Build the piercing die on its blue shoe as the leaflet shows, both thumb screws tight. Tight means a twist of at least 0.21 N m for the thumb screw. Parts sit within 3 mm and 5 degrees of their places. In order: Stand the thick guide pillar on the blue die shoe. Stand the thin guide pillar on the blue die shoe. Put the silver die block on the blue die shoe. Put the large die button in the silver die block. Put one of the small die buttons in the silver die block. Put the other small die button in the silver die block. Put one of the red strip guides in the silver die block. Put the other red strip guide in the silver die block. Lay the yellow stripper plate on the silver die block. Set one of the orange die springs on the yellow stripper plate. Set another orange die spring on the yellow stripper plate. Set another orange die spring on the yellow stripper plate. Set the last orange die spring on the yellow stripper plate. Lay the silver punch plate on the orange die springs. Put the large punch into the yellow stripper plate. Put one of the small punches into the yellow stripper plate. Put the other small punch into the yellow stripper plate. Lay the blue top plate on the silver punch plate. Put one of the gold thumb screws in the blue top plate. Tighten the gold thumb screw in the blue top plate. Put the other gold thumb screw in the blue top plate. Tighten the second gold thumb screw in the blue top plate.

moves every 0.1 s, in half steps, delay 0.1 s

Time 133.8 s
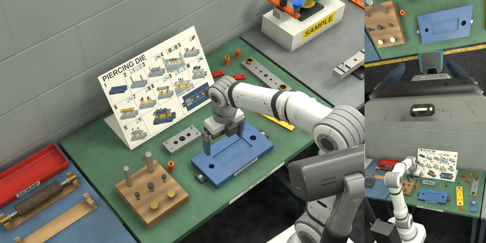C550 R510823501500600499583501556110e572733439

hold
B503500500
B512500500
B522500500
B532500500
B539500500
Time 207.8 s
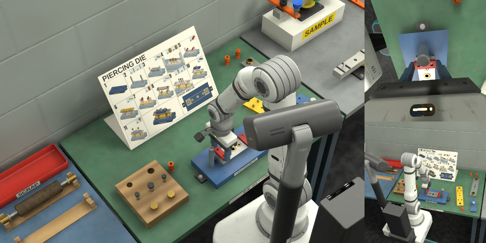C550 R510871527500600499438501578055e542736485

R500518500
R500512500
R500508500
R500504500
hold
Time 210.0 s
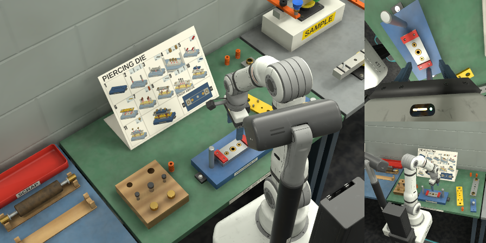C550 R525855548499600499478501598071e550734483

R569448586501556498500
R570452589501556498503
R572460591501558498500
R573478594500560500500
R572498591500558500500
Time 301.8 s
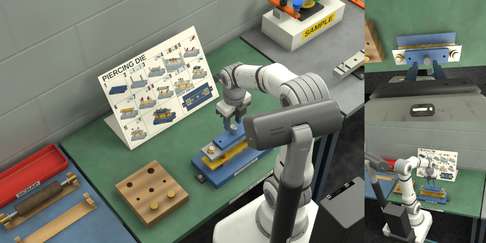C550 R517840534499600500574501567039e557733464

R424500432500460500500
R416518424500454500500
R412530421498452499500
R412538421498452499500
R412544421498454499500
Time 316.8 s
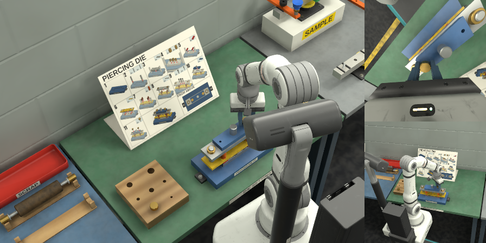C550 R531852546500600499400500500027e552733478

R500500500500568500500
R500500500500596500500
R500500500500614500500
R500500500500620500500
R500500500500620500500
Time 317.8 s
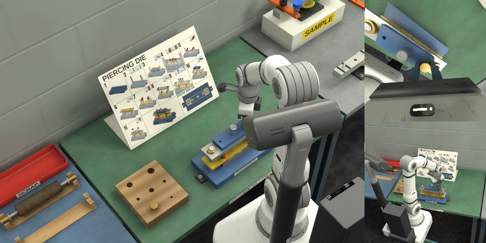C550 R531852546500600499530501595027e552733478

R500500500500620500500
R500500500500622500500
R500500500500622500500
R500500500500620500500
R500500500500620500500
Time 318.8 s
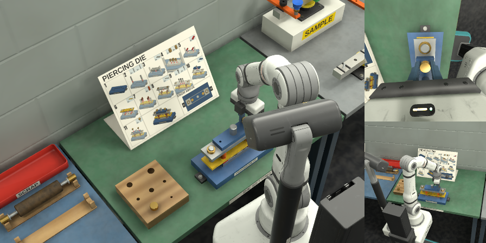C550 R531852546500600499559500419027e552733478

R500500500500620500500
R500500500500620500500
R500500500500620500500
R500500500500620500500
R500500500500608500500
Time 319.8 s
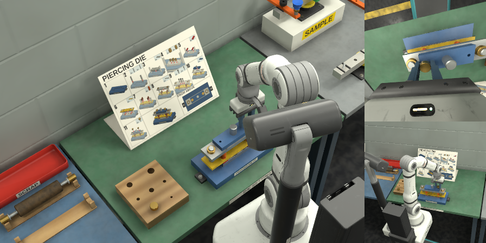C550 R531852546500600499415499447027e552733478

R500500500500500500510
R500500500500500500507
hold
hold
R500498500500496500500
R500498500500476500500
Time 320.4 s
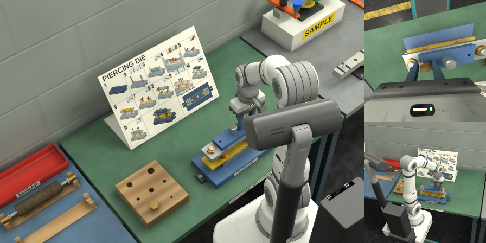C550 R531852546500600499415499447034e552734478

R500500500500450500500
R500500500500418500500
R500500500500394500500
R500500500500382500500
R500500500500378500500
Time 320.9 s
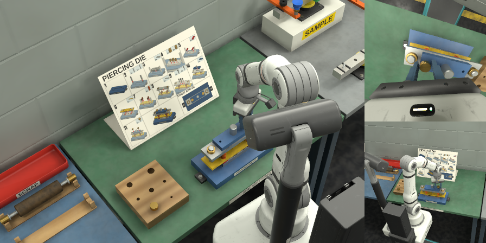C550 R531852546500600499457499410034e552733478

R500500500500378500500
R500500500500380500500
R500500500500380500500
R500500500500380500500
R500498500500380500500
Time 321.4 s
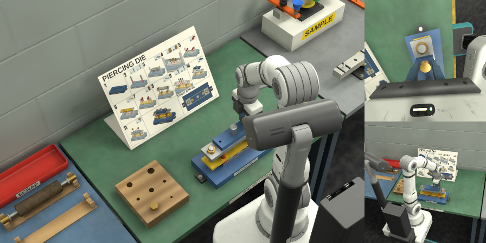C550 R531852546500600500561500421034e552733478

R500498500500380500500
R500500500500380500500
R500500500500380500500
R500500500501378498500
R500500500501378498500
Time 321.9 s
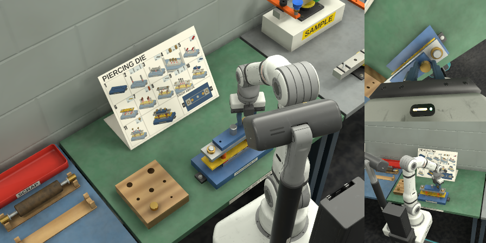C550 R531852546499600499598501518034e552733478

R500500500500380500500
R500500500500380500500
R500500500500380500500
R501500498500380500500
R500500500500380500500
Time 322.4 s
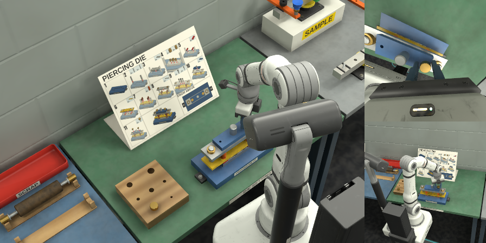C550 R531852546499600499528501596034e552733478

R500498500501378498500
R500498500501378498500
R500500500500380500500
R500500500500380500500
R500500500500384500500
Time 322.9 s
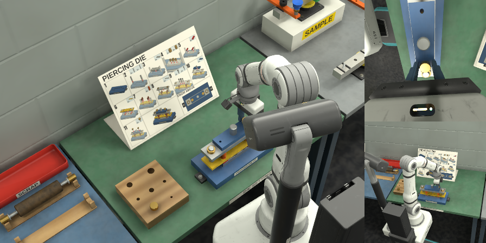C550 R531852546500600499427500568034e552733478

R500500500500404500500
R500500500500430500491
R500500500500462500500
hold
R500500500500498500491
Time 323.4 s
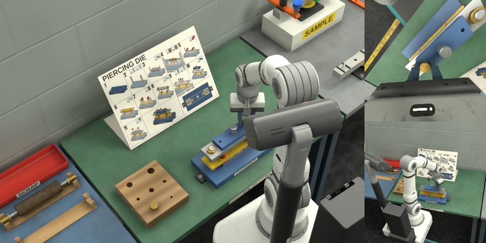C550 R531852546500600499400500500027e552733478

hold
hold
R500500500500506500500
R500500500500526500500
R500500500500550500500
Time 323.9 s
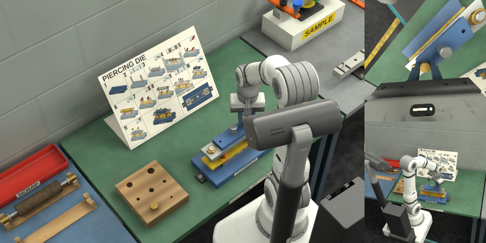C550 R531852546500600499400500500026e552733478

R500500500500582500500
R500500500500606500500
R500500500500618500500
R500500500500620500500
R500500500500622500500
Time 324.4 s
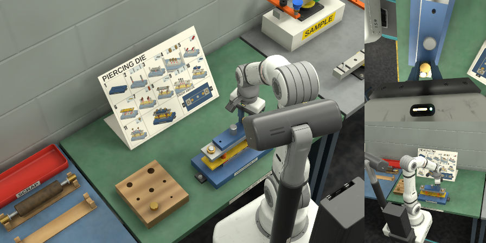C550 R531852546500600499428501570026e552733478

R500500500500622500500
R500500500500620500500
R500500500500620500500
R500500500500620500500
R500500500500620500500
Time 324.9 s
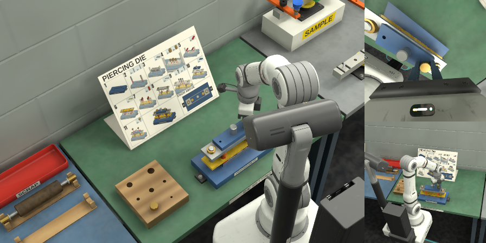C550 R531852546500600499530501595026e552734478

R500500500500620500500
R500500500500620500500
R500500500500620500500
R500500500500622500500
R500500500500622500500
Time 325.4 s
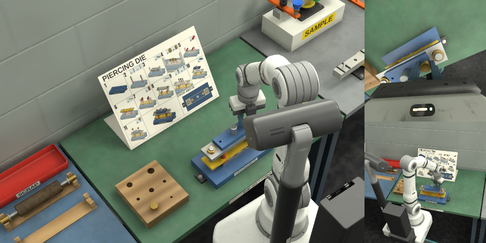C550 R531852546500600499598501517026e552734478

R500500500500620500500
R500500500500620500500
R500500500500620500500
R500500500500620500500
R500500500500620500500
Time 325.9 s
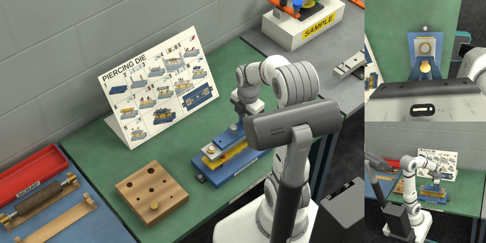C550 R531852546500600499551500414026e552733478

R500500500500620500500
R500500500500622500500
R500500500500622500500
R500500500500616500500
R500500500500596500500
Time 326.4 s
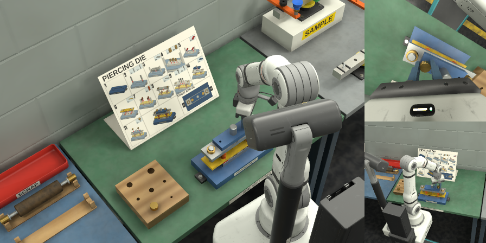C550 R531852546500600499455499410026e552733478

R500500500500570500500
R500500500500538500500
hold
R500500500500502500500
hold
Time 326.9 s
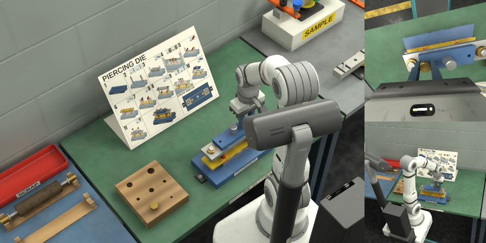C550 R531852546500600499416499446026e552733478

R500500500500500500510
R500500500500500500507
hold
hold
R500500500500496500500
R500500500500476500500
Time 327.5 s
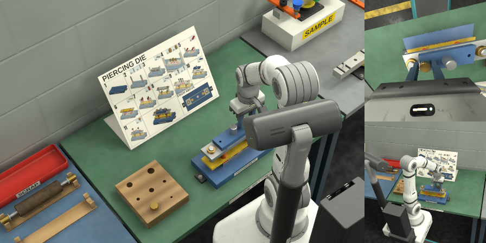C550 R531852546500600499416499446033e552734478

R500500500500450500500
R500498500500418500500
R500498500500392500500
R500500500500382500500
R500500500500380500500
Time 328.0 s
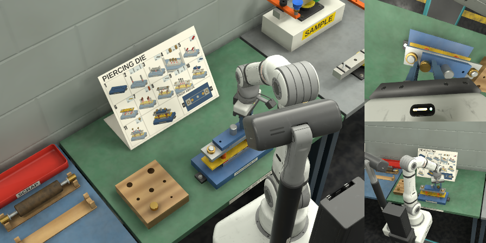C550 R531852546500600499458499409033e552733478

R500500500500380500500
R500500500500380500500
R500500500500380500500
R500500500500380500500
R500500500500380500500
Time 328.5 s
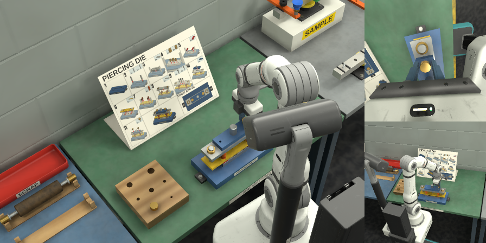C550 R531852546500600499561500421033e552733478

R500500500500378500500
R500500500500378500500
R500498500501380498500
R500498500501380498500
R500500500500380500500
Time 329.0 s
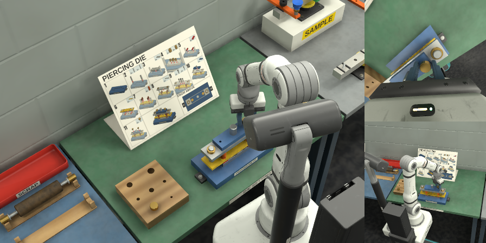C550 R531852546500600499598501519033e552733478

R500500500500380500500
R500500500500380500500
R501500498500380500500
R500500500500380500500
R500500500501380498500
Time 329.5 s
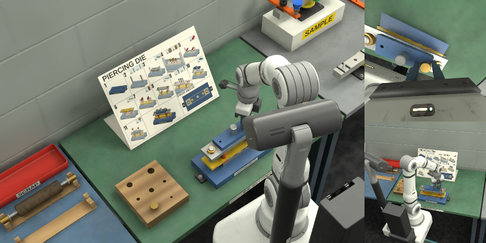C550 R531852546499600499528501596033e552733478

R500500500501378498500
R500500500500378500500
R500500500500380500500
R500500500500380500500
R500500500500384500500
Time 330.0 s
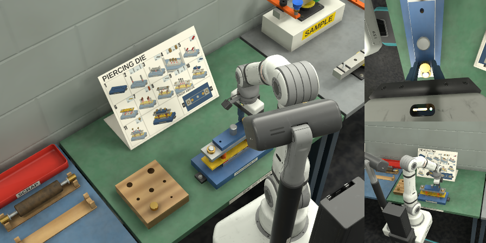C550 R531852546500600499427500568033e552734478

R500498500500404500500
R500498500500430500491
R500500500500462500500
hold
hold
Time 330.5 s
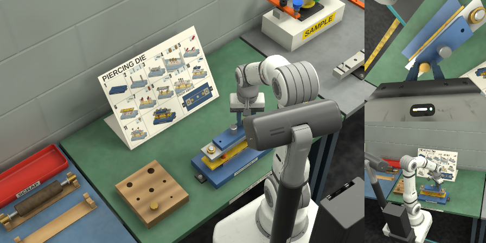C550 R531852546500600499400500499031e552734478

R500500500500500500491
hold
R500500500500506500500
R500500500500526500500
R500500500500550500500
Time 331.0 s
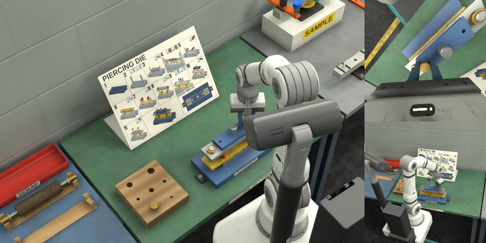C550 R531852546500600499400500500027e552734478

R500500500500582500500
R500500500500606500500
R500500500500618500500
R500500500500620500500
R500500500500620500500
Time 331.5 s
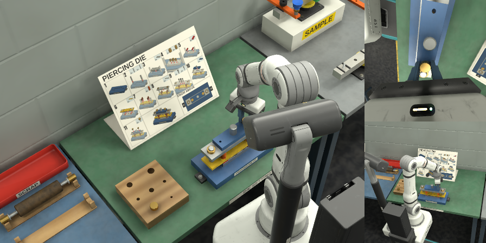C550 R531852546500600499428501569027e552734478

R500500500500620500500
R500500500500622500500
R500500500500622500500
R500500500500620500500
R500500500500620500500
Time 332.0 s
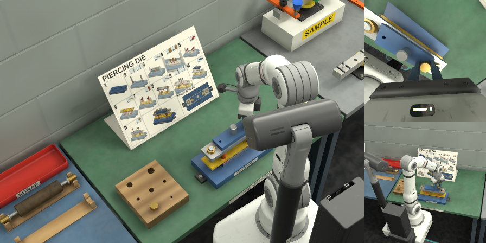C550 R531852546500600499540501592027e552734478

R500500500500620500500
R500500500500620500500
R500500500500620500500
R500500500500622500500
R500500500500622500500
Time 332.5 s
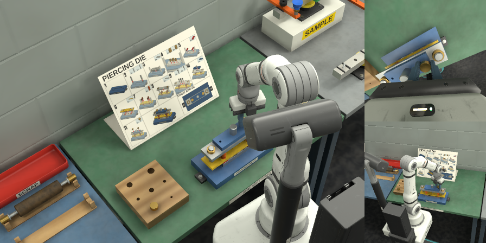C550 R531852546500600499598501517027e552734478

R500500500500620500500
R500500500500620500500
R500500500500620500500
R500500500500620500500
R500500500500620500500
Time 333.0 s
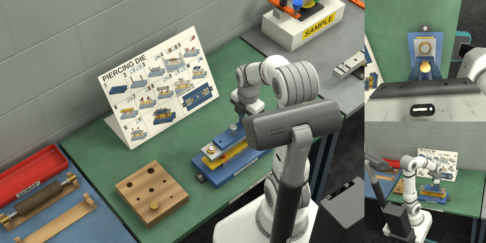C550 R531852546499600499560500420027e552734478

R500500500500620500500
R500500500500620500500
R500500500500622500500
R500500500500618500500
R500500500500596500500
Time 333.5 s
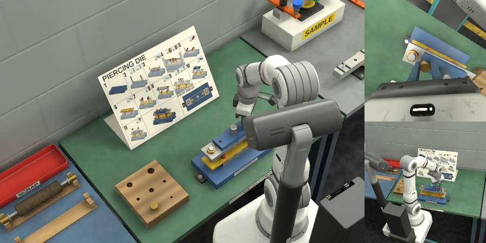C550 R531852546500600499456499410027e552734478

R500500500500570500500
R500500500500538500500
hold
R500500500500502500500
hold
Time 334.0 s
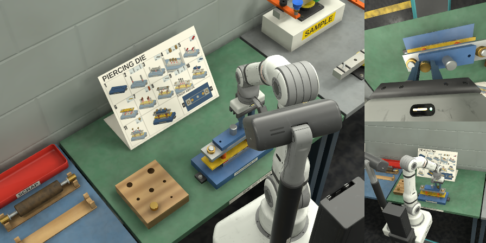C550 R531852546500600499416499446027e552734478

R500500500500500500510
R500500500500500500507
hold
hold
R500500500500496500500
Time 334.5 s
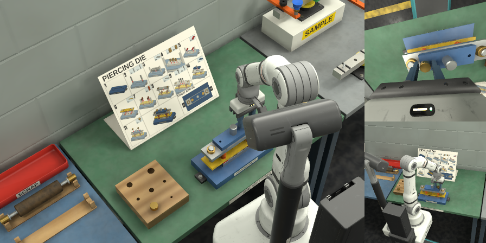C550 R531852546500600499416499446034e552734478

R500500500500476500500
R500500500500450500500
R500500500500418500500
R500500500500392500500
R500498500500382500500
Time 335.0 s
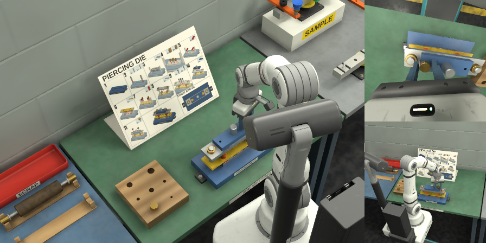C550 R531853546500600499458499409034e552734478

R500498500500380500500
R500500500500380500500
R500500500500380500500
R500500500500380500500
R500500500500380500500
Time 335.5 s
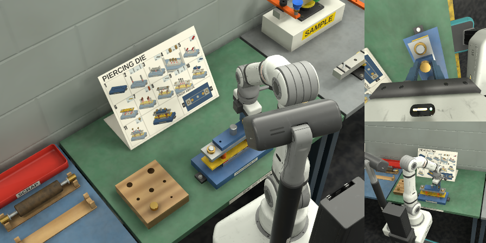C550 R531852546499600500561500421034e552733478

R500500500500380500500
R500500500500380500500
R500500500500378500500
R500500500501378498500
R500500500501380498500
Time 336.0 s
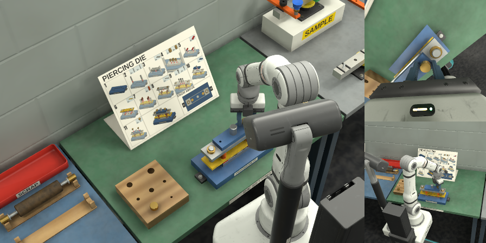C550 R531853546499600499600501508034e552734478

R501498498500380500500
R501498498500380500500
R500500500500380500500
R500500500500380500500
R500500500500380500500
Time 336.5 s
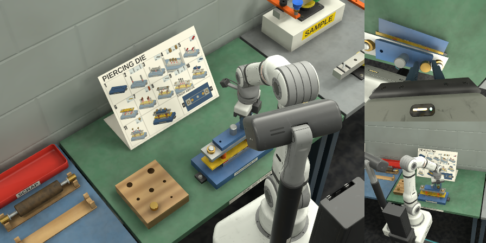C550 R531852546499600499538501592034e552733478

R500500500500380500500
R500500500501380498500
R500500500500380500500
R500500500500380500500
R500500500500380500500
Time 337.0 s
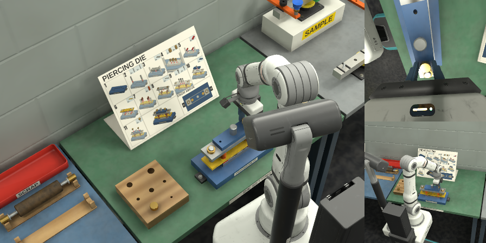C550 R531852546500600499435501576034e552734478

R500500500500382500500
R500500500500404500500
R500500500500430500491
R500500500500462500500
hold
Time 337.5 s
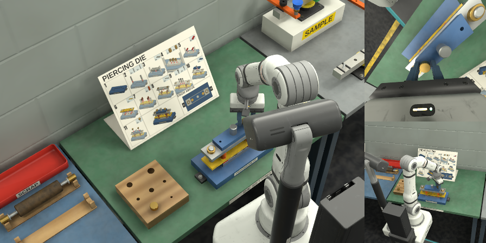C550 R531853546500600499400500501028e552734479

R500498500500498500491
hold
hold
R500498500500506500500
R500498500500526500500
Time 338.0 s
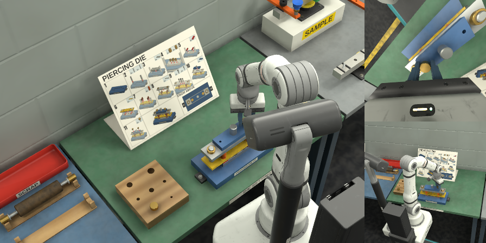C550 R531853546500600499400500499026e552734478

R500498500502550501500
R500498500502582501500
R500498500500606500500
R500498500500618500500
R500498500500620500500
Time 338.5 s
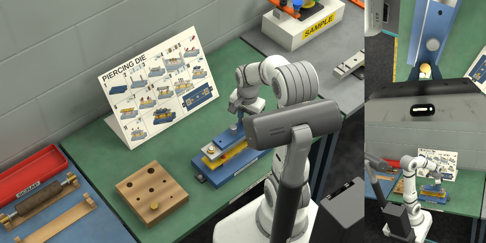C550 R531853546500600499421501561026e552734478

R500498500500622500500
R500498500500622500500
R500498500502620501500
R500498500502620501500
R500498500500620500500
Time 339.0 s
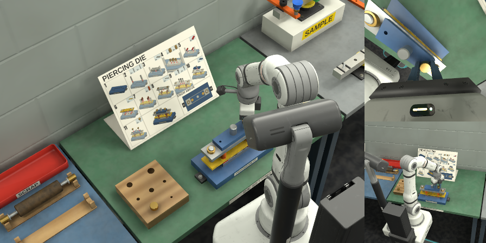C550 R531853546500600499519501598026e552734479

R500498500500620500500
R500498500500620500500
R500498500500620500500
R501498498500620500500
R501498498500622500500
